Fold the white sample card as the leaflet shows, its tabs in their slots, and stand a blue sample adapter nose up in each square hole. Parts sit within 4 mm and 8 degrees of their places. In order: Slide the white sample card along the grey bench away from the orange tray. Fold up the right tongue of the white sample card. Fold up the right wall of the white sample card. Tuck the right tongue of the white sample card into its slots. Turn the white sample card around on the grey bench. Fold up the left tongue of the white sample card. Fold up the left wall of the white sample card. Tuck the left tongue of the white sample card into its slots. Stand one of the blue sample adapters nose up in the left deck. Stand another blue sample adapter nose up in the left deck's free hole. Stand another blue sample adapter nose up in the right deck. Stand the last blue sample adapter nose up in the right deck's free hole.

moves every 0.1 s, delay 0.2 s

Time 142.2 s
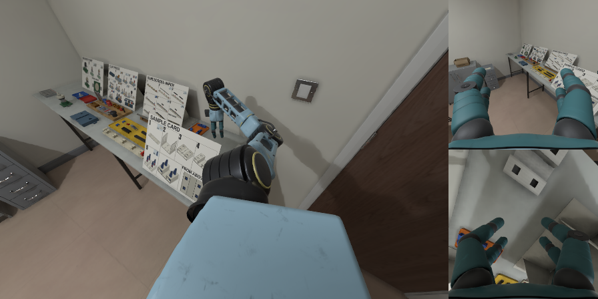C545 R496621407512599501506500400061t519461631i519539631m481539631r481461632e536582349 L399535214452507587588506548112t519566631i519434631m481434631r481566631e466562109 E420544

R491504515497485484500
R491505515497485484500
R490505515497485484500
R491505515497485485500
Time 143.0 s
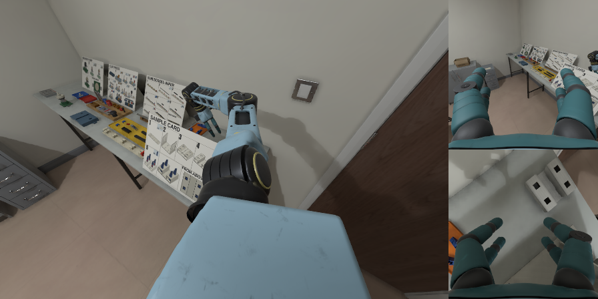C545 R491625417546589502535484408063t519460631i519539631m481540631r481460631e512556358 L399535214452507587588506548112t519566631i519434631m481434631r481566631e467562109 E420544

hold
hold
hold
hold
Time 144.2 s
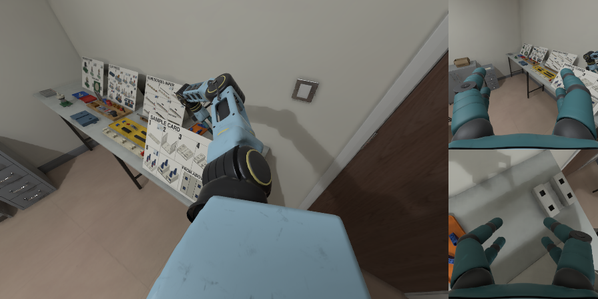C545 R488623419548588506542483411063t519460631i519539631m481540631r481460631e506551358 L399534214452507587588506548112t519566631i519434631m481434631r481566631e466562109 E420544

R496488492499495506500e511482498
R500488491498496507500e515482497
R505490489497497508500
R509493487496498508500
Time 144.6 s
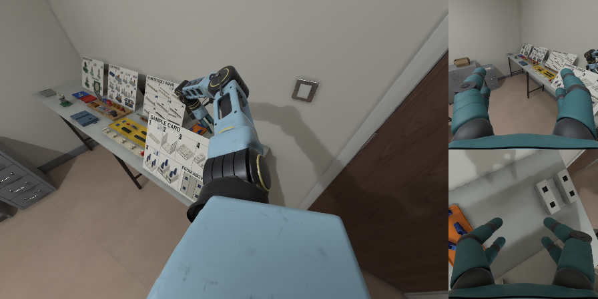C545 R485620417540591507549485414063t519460631i519539631m481540631r481460631e509545357 L400534214452507588588506547112t519566631i519434631m481434631r481566631e467562109 E420544

R514497484495499509500e526486496
R517501482493500509500e528490495
R518505480492501510500e530496496
R518510478492502509500e529498495
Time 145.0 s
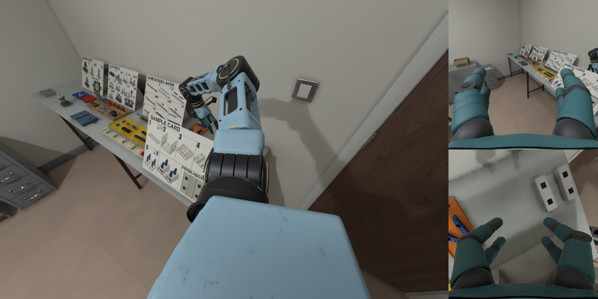C545 R489619412531595503551486415063t519460631i519539631m481540631r481460631e517540356 L399534214452507588588506547112t519566631i519434631m481434631r481566631e466562109 E420544

R516512477492503509500e527500495
R514514477492503508500e524503496
R511514478492503507500e522505495
R509512481493502506500e516505497
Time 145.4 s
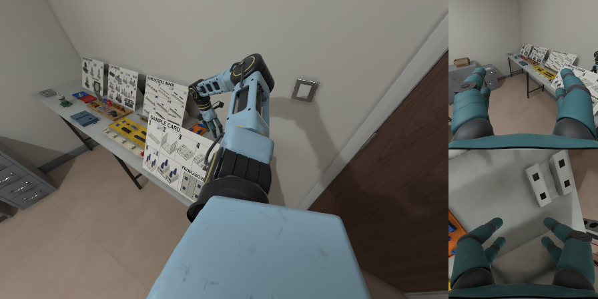C545 R493624405522597494551484415063t519460631i519539631m481540631r481460631e525540354 L399535214452507588588506547112t519566631i519434631m481434631r481566631e466562109 E420544

R506509485e512504497
R504505490497501503500
hold
hold
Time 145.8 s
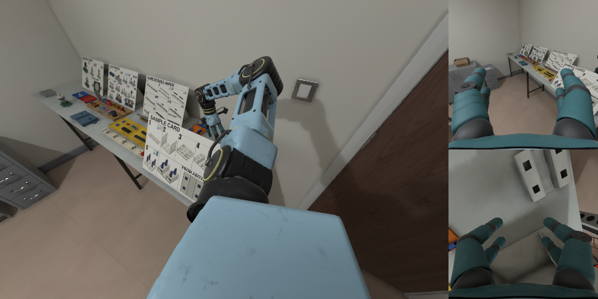C545 R494626401518598489550482415063t519460631i519539631m481540631r481460631e530541353 L399535214452507587588506547112t519566631i519434631m481434631r481566631e466562109 E420544

hold
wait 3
R502499498
hold
hold
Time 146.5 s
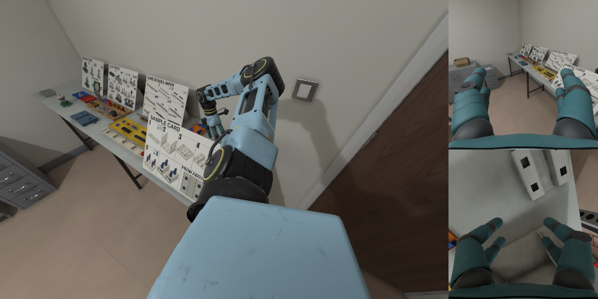C545 R495626401517598488550481415063t519460631i519539631m481540631r481460631e530541353 L399534214452507587588506548112t519566631i519434631m481434631r481566631e466562109 E420544

hold
hold
B501500499
B506499497
R501499499 B513498494
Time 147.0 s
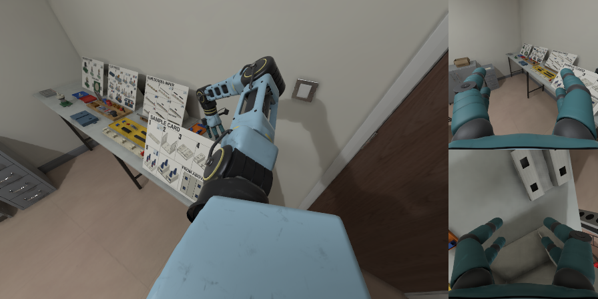C545 R495626400517598488550482415063t519460631i519539631m481540631r481460631e530540353 L399534214452507587588506548112t519566631i519434631m481434631r481566631e466562109 E420544

B520496490
B527495486
B534493483
B540492480
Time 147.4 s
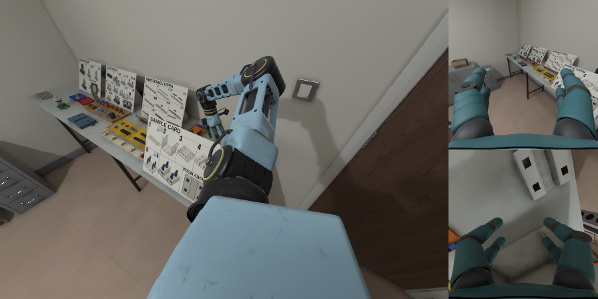C544 R495626401516598489550482415063t519460631i519539631m481540631r481460631e531540353 L399534214452507587588506548112t519566631i519434631m481434631r481566631e468562109 E420544

B545491477
B550491475
B555490473
B558488471
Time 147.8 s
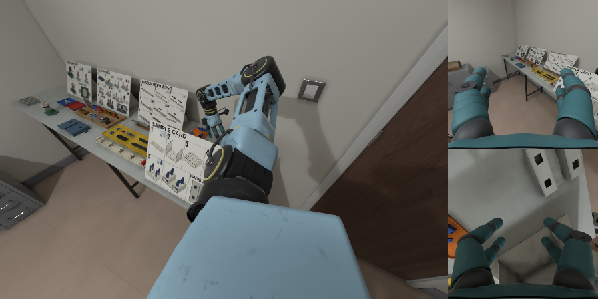C544 R495626401517598489550482415063t519460631i519539631m481540631r481460631e530540353 L399534214452507587588506548112t519566631i519434631m481434631r481566631e466562109 E420544

B561487469
B563487468
B564488468
B564487468
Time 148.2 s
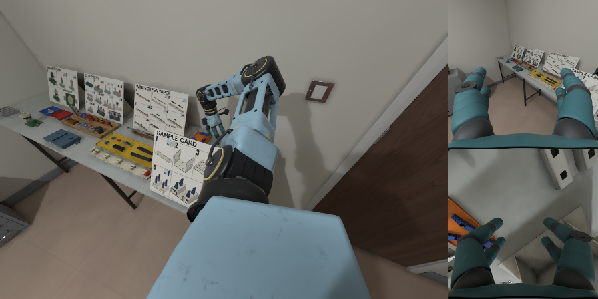C544 R495626401517598489550482415063t519460631i519539631m481540631r481460631e530540353 L399534214452507587588506548112t519566631i519434631m481434631r481566631e466562109 E420544

B563487468
B561487469
B559488470
B557489471
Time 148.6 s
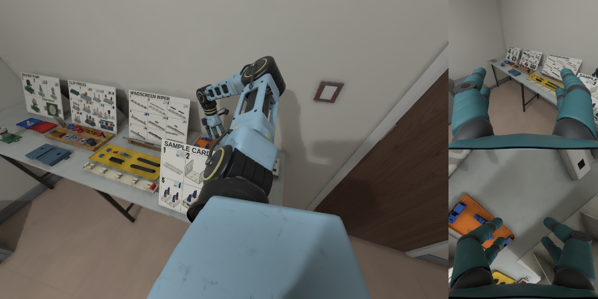C544 R495626400517598488550481415063t519460631i519539631m481540631r481460631e533540352 L400534214452507587588506547112t519566631i519434631m481434631r481566631e471562108 E420544

B553490473
B548491476
B543492479
B537493481
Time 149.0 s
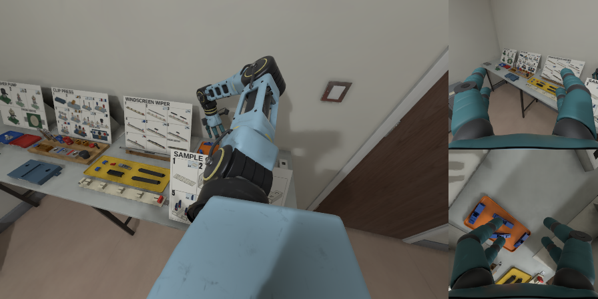C545 R495626400517598488550481415063t519460631i519539631m481540631r481460631e531540353 L400535214452508587588506547112t519566631i519434631m481434631r481566631e467562109 E420544

B531494484
B524495488
B517497492
B510498495
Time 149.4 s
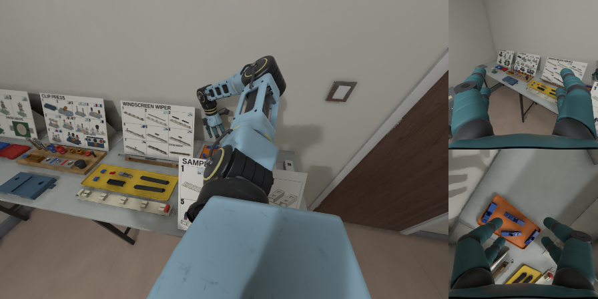C545 R496626400517598488550481415063t519460631i519539631m481540631r481460631e531540353 L400534214452508588588506547112t519566631i519434631m481434631r481566631e467562109 E420544

hold
hold
hold
hold
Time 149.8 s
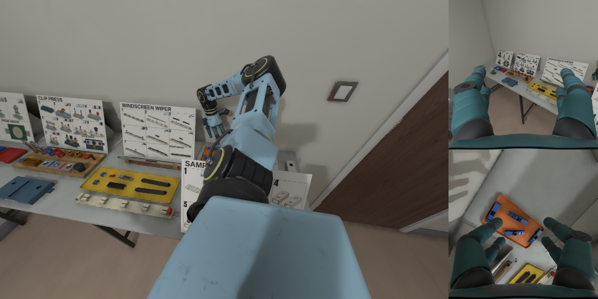C545 R495626400517598488550482415063t519460631i519539631m481540631r481460631e531540353 L400534214452507587588506547112t519566631i519434631m481434631r481566631e466562109 E420544

hold
hold
hold
hold
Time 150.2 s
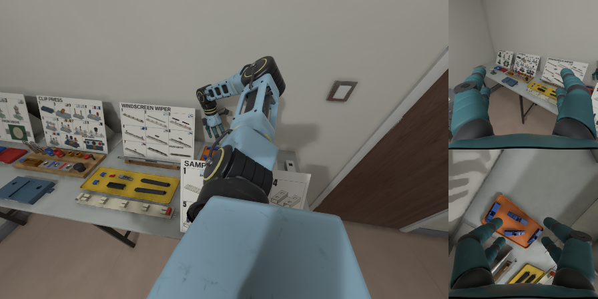C545 R495626400517598488550481415063t519460631i519539631m481540631r481460631e531540353 L399534214452507587588506548112t519566631i519434631m481434631r481566631e466562109 E420544

R498505494503516501500t500503500i500496500m500496500r500503500
R493511490507532501500t500512500i500488500m500488500r500512500
R490516486509545502500i500488500
R489517484509550503500t500512500i500488500m500488500r500512500
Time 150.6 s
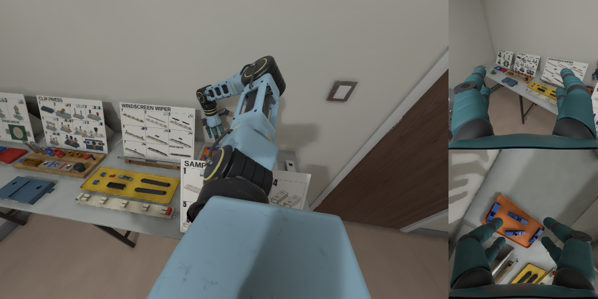C545 R493628399514598490533485407051t519467631i519534631m481534631r481466632e530540353 L399534214452507587588506548112t519566631i519434631m481434631r481566631e466562109 E420544

R489517483508553504500t500504499i500494499m500494499r500506499
R489517483507553504500t500515496i500478494m500478494r500522494
R488517484506554504500t500505499i500493499m500493499r500508498
R489517484504554505500t500514496i500480493m500480493r500521493
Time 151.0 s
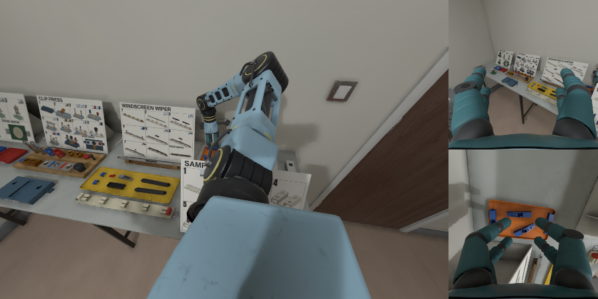C544 R490633395507600493486494401031t519476630i519523630m481524630r481476631e531537352 L399534214452507587588506548112t519566631i519434631m481434631r481566631e466562109 E420544

R488517484503554505500t500495502i500507502m500507502r500493502e500497499
R489516484502554506500t500495502i500508503
R489515484501554506500
R489514484501551506500m500506502
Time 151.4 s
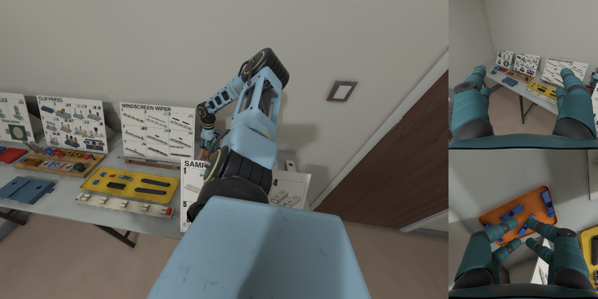C545 R485640390497600496429495430024t519479631i519519630m481519630r481481630e530536352 L399535214452507587588506548112t519566631i519434631m481434631r481566631e466562109 E420544

R492510488500538505500
Ri500501500
hold
hold
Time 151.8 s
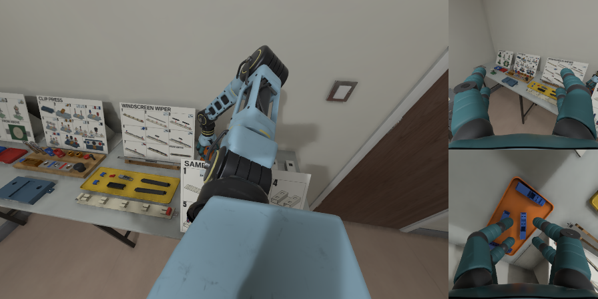C544 R483643387492600499408492463029t519477631i519523631m481523631r481477631e529535352 L399535214452507587588506548112t519566631i519434631m481434631r481566631e466562109 E420544

hold
hold
R501516499500499500500
R501531499500497500500
R500539499
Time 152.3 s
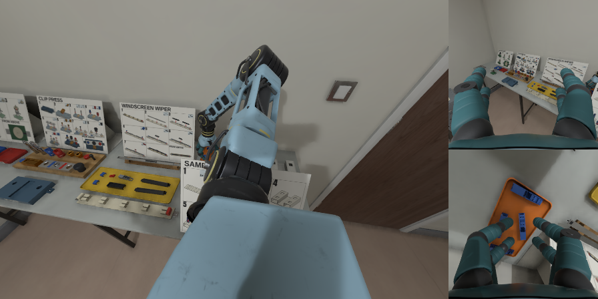C544 R483644387491600498407491464029t519477631i519523631m481523631r481477631e529535352 L399535214452507587588506548112t519566631i519434631m481434631r481566631e466562109 E420544

R500537499
R500528499
R500518498
R500509498
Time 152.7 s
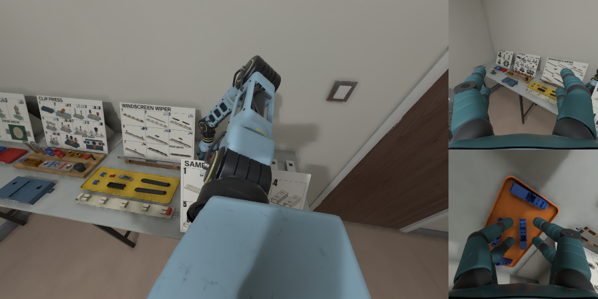C545 R482655386491600498408491462029t519477631i519523631m481523631r481477631e526543355 L399535214452508587588506547112t519566631i519434631m481434631r481566631e466562109 E420544

hold
hold
hold
hold
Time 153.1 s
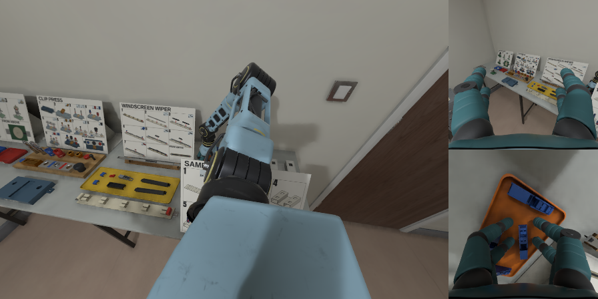C544 R482658386491600498408491462029t519477631i519523631m481523631r481477631e525544356 L399534214452507587588506548112t519566631i519434631m481434631r481566631e466562109 E420544

Rt500505500i500495500m500495500r500504500
hold
Rt500505500i500495500m500495500
Rt500505500i500495500m500495500r500504500
Rt500505500i500495500m500495500r500504500
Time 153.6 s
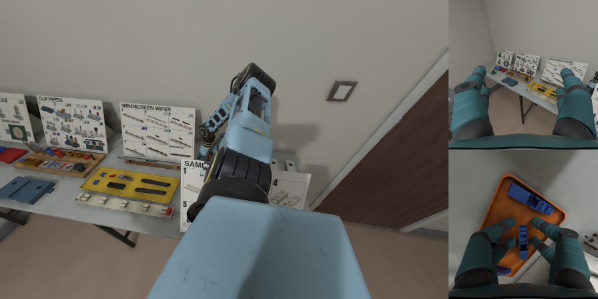C544 R482658386491600498408491462020t519482631i519518631m481518631r481480631e525544356 L399534214452507587588506548112t519566631i519434631m481434631r481566631e466562109 E420544

Rt500505500i500495500m500495500r500504500
Rt500505500i500495500m500495500r500504500
Rt500505500i500495500m500495500r500504500
Rt500505500i500495500m500499500r500501500
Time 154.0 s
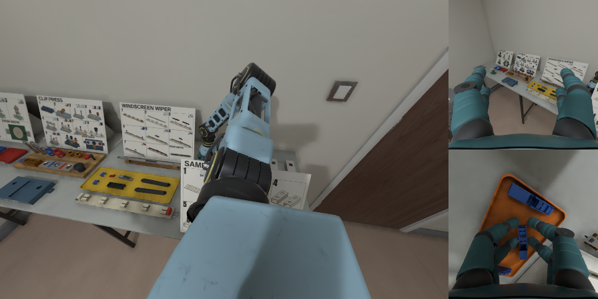C544 R482658386491600498408491462008t519488631i519513631m481514631r481484631e525544356 L399535214452507587588506548112t519566631i519434631m481434631r481566631e466562109 E420544

Rt500505500i500495500m500501500r500499500
Rt500505500i500495500
Rt500504500i500495500
Rt500503499i500496498m500493498r500506499
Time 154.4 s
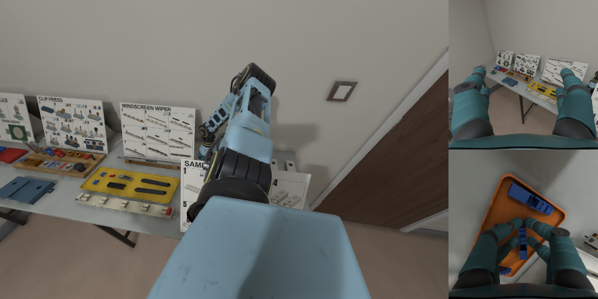C544 R482658386491600498408491462000t519494631i519508631m481514631r481484631e525544356 L399535214452507587588506548112t519566631i519434631m481434631r481566631e466562109 E420544

Rt500509495i500485492m500482493r500517494
Rt500516490i500475485m500472486r500527487
Rt500520488i500470480m500468481r500532482
hold
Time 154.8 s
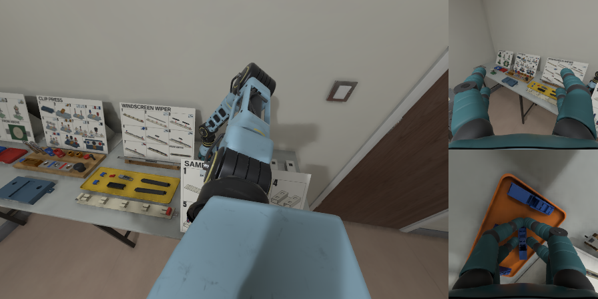C544 R482658386491600498408491462000t519496630i519506631m481511631r481486631e525544356 L399534214452507587588506548112t519566631i519434631m481434631r481566631e466562109 E420544

hold
R502493500
R502484500
R503470500
R508461498500499499500e514474489
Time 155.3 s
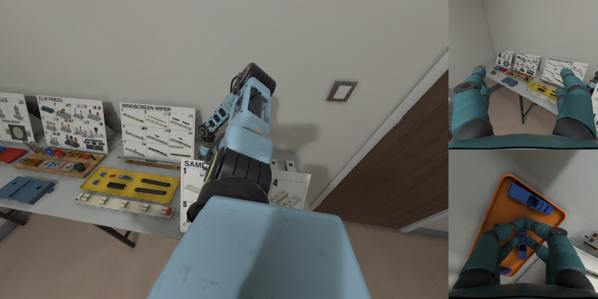C545 R482657386491600498408491462000t519496630i519506630m481511631r481486631e525543355 L399535214452507587588506548112t519566631i519434631m481434631r481566631e466562109 E420544

R530466494499494492500
R554478488497487484500
R574488484495482478500
R583491482494480475500
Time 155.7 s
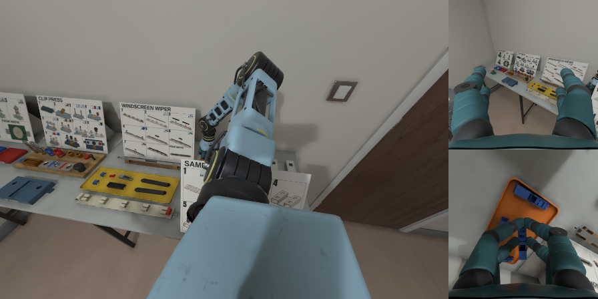C544 R487647386495600498409495459000t519496630i519506630m481511631r481486631e529535352 L399534214452507587588506548112t519566631i519434631m481434631r481566631e466562109 E420544

R586490482492480474500
R587488482491479474500e499483492
R586486482489480474500e498486494
R585485481488480474500e496490496
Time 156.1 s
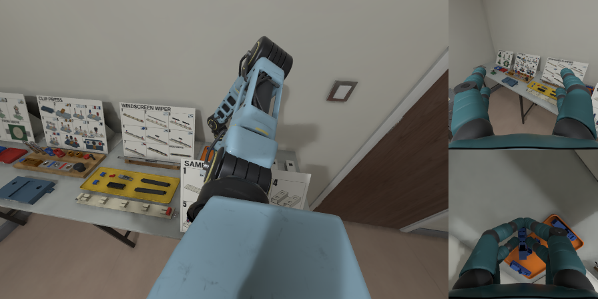C545 R512644380521598494420513441000t519496630i519506630m481511631r481486631e529528349 L399534214452507587588506548112t519566631i519434631m481434631r481566631e466562109 E420544

R583484482487481473500e493492498
R582483483485481473500
R579482484484482474500
R578481483483483474500
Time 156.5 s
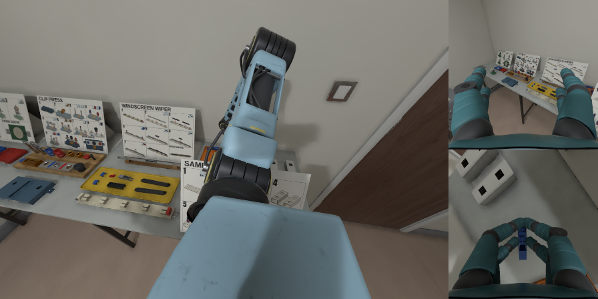C544 R539640375548587490440524424000t519496630i519506630m481511631r481486631e528525348 L399534214452507587588506548112t519566631i519434631m481434631r481566631e466562109 E420544

R575481484482484474500
R572480484481485474500
R569480485480486475500
R567479485479487475500
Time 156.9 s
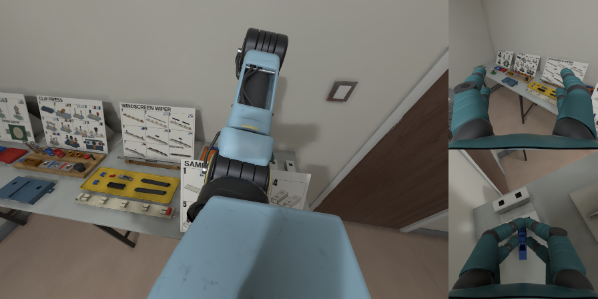C544 R563634370571569487462522410000t519496630i519506630m481511631r481486631e524526349 L399534214452507587588506548112t519566631i519434631m481434631r481566631e466562109 E420544

R563478486478489475500
R558478487478490476500
R542484491484493482500
R525490494490496489500
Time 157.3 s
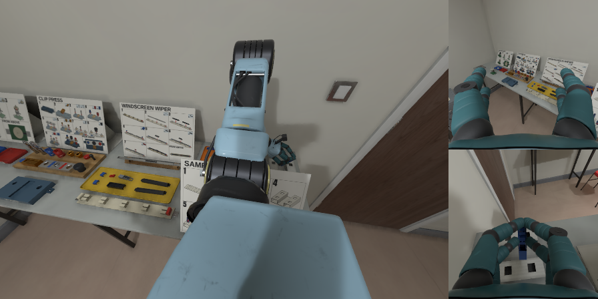C544 R586626365590541484480507402000t519496630i519506630m481511631r481486631e521532353 L399534214452507587588506547112t519566631i519434631m481434631r481566631e466562109 E420544

R511496497
hold
hold
hold
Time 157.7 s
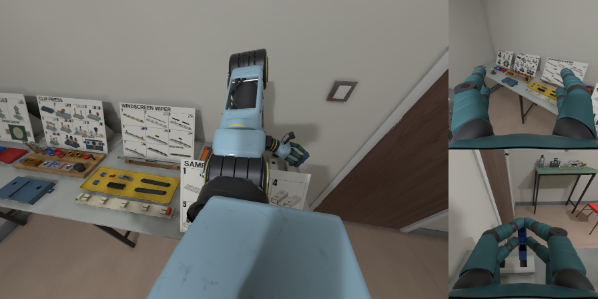C544 R591624364594532484484500401000t519496630i519506630m481511631r481486631e520535354 L399534214452507587588506547112t519566631i519434631m481434631r481566631e466562109 E420544

hold
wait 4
R504515499501499504500
R507528498501499507500
R508537498502499510500
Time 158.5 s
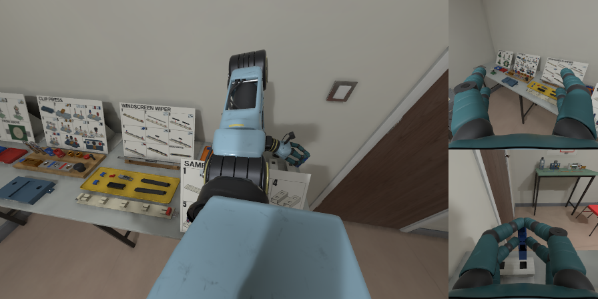C544 R592624364594531485484500401000t519496630i519506630m481511631r481486631e521536354 L399534214452507587588506548112t519566631i519434631m481434631r481566631e466562109 E420544

R506537498502500510500
R504529499
R502521499
R500513499
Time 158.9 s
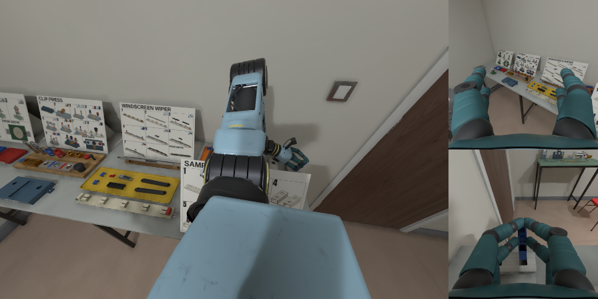C545 R594636364590541485484500401000t519496630i519506630m481511631r481486631e522542356 L399534214452507588588506547112t519566631i519434631m481434631r481566631e466562109 E420544

R499509499500499499500
R500505499499499496500
R500503499499500493500
R498501500498500489500
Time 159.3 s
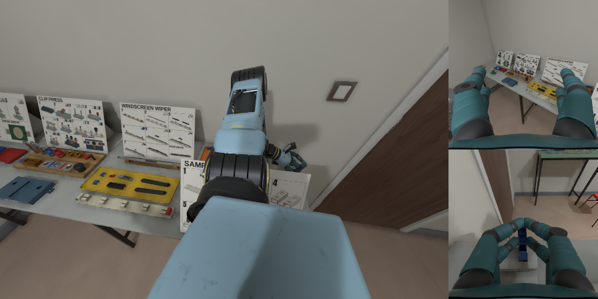C544 R594639364590540486485500401000t519496630i519506630m481511631r481486631e522546356 L399534214452507587588506547112t519566631i519434631m481434631r481566631e466562109 E420544

R495501501498500485500
R492502501497500483500
R490504501497500482500
R491506501498500483500
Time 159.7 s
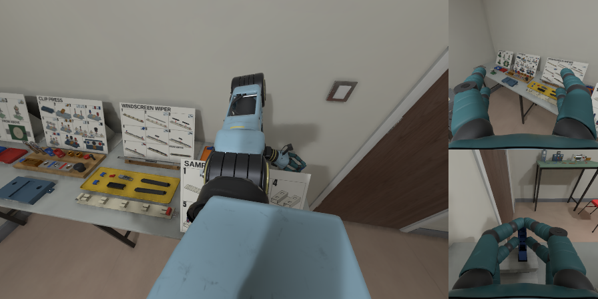C544 R593640364595527485484500401000t519496630i519506630m481511631r481486631e522552357 L399534214452507587588506547112t519566631i519434631m481434631r481566631e466562109 E420544

R492509500498500485500
R493512500498499488500
R495514499499499491500
R496513499499499493500
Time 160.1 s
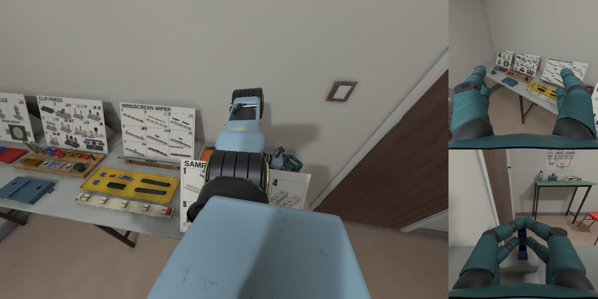C544 R590642364598511484484500401000t519496630i519506630m481511631r481486631e523562357 L399534214452507587588506547112t519566631i519434631m481434631r481566631e466562109 E420544

R498512499
R499509499500500497500
R500507500
R500504499
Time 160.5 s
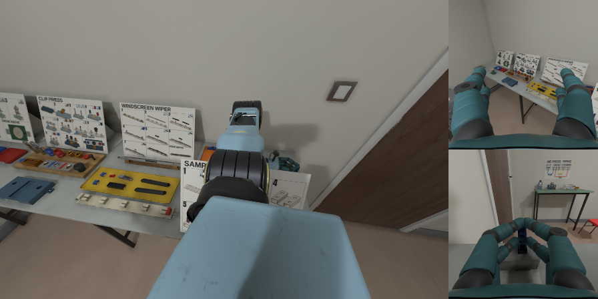C544 R589646365599504485485500401000t519496630i519506630m481511631r481486631e523569356 L399534214452507587588506547112t519566631i519434631m481434631r481566631e466562109 E420544

hold
hold
hold
hold
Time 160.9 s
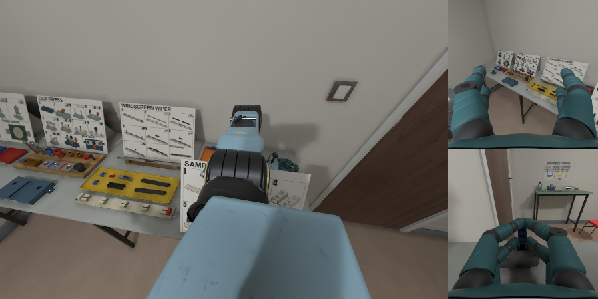C544 R589646365599503484484500401000t519496630i519506630m481511631r481486631e523571356 L399535214452507587588506548112t519566631i519434631m481434631r481566631e466562109 E420544

Rt500515491i500475484m500473484r500528485
Rt500503497i500489493m500486493r500516493
Rt500489500i500507499m500503499r500500499
Rt500484501i500514501m500509500r500494500
Rm500510500r500493500
Rm500509500r500493500
